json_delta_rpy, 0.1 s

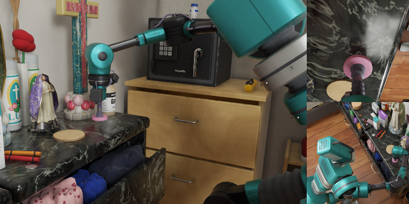R 532 -72 38, 0 1 -100, -95 -32 0, 0. Camera 5 691 296, 41 -89 -22, -90 -42 3

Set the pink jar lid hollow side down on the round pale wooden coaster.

{}
